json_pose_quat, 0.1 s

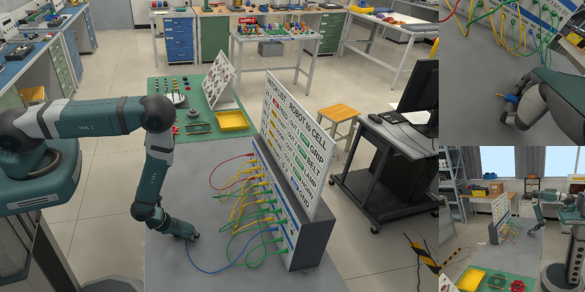R 435 -65 -5, 12 20 -97, 86 -51 0, 9, tips 17 30 105, 18 64 107, 7 43 75. Base. Camera 333 -722 889, 27 77 -58, 95 -32 1
{"arm": {"position": [0.435, -0.065, -0.005], "rotation": [0.058, -0.864, -0.489, -0.101], "gripper": 0.009, "thumb": [0.017, 0.030, 0.105], "index": [0.018, 0.064, 0.107], "middle": [0.007, 0.043, 0.075]}, "base": [0.000, 0.000, 0.000]}

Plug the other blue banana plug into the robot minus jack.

{"arm": {"position": [0.437, -0.065, -0.008], "gripper": 0.005, "thumb": [0.017, 0.033, 0.106], "index": [0.018, 0.061, 0.108], "middle": [0.006, 0.043, 0.074]}}
